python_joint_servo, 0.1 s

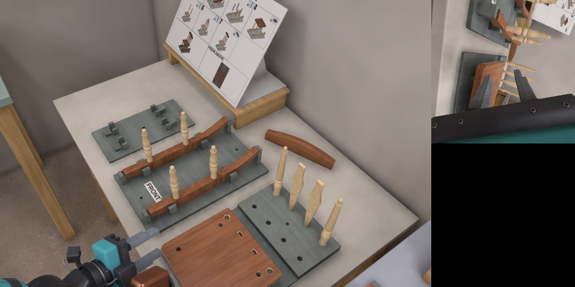R joints 37 -1 137 -35 -32 90, 624 -340 800, 90 -30 -31, 40 31 86, 40. Base. Camera 337 -621 1514, 61 30 -73, 44 -90 0
arm.servo_j([0.648, -0.011, 2.388, -0.613, -0.565, 1.567])
arm.gripper.move(0.040)
base.move(0.000, 0.000, 0.000)

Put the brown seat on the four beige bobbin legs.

arm.servo_j([0.691, 0.013, 2.432, -0.491, -0.717, 1.599])
